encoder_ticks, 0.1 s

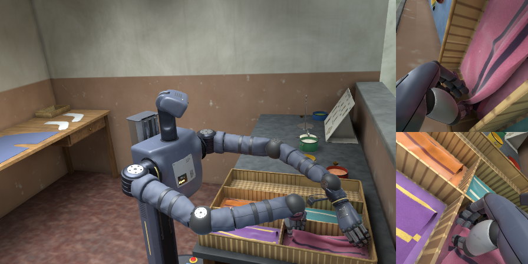R joints 78 2 -72 51 104 -80 -66, 571 86 820, -1 1 -100, -35 93 2, 17, tips 15 32 124, 21 64 126, 4 63 126, -13 61 122, -27 62 109. L joints 87 25 -96 50 103 -34 -63, 793 162 823, 54 18 -82, -33 94 -1, 16, tips 15 -32 124, 21 -62 126, 4 -63 125, -13 -64 123, -28 -64 110. Torso joints 549. Base. Camera 993 -880 1630, -62 70 -34, 77 64 -8
2939,2072,1227,2627,3236,1140,1295,17,15,32,124,21,64,126,4,63,126,-13,61,122,-27,62,109,3034,2327,960,2619,3224,1662,1328,16,15,-32,124,21,-62,126,4,-63,125,-13,-64,123,-28,-64,110,549,0,0,2048

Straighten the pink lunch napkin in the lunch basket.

2944,2070,1229,2625,3237,1137,1298,21,15,28,124,21,65,125,4,65,125,-12,65,122,-27,67,109,3039,2332,961,2625,3222,1657,1331,21,15,-28,124,21,-65,125,4,-64,125,-12,-65,121,-28,-66,109,549,0,0,2048
